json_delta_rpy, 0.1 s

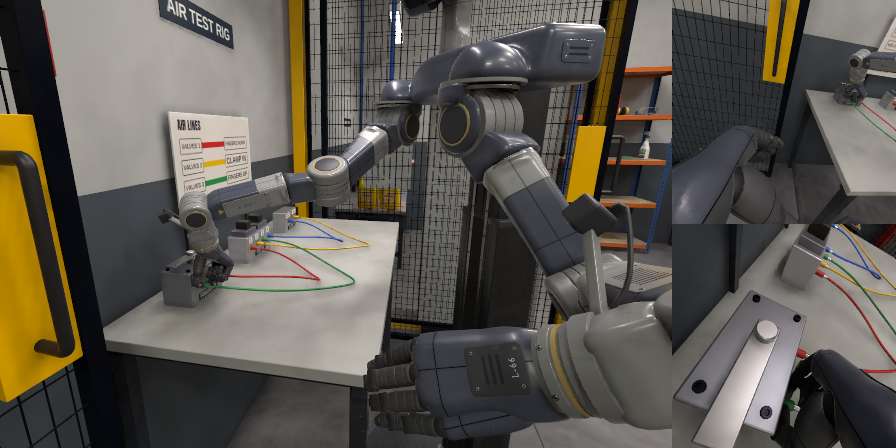R 609 -105 40, 27 12 -96, -44 -87 -23, 0, tips 18 35 106, 19 56 108, 7 45 63, -10 43 56, -22 42 51. L 257 471 191, -9 -71 -69, -99 13 0, 96, tips 15 12 123, 21 -106 124, 4 -106 125, -13 -107 122, -28 -104 102. Base. Camera 403 766 430, -15 -96 -26, -99 15 0

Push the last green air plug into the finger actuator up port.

{"right": {"position": {"x": 0.7, "y": 0.6, "z": 1.1}, "thumb": {"thumb_x": -2.0, "thumb_y": -11.0, "thumb_z": 7.0}, "index": {"index_x": -2.0, "index_y": 10.0, "index_z": 8.0}}}
